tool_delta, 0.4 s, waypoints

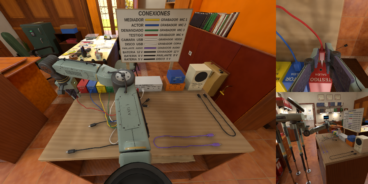R -407 452 484, -1 98 20, -100 0 -6, 14. Base. Head 0 41. Camera 504, 0 66 75, 100 0 0

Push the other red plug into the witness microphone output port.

R486500509500499501494
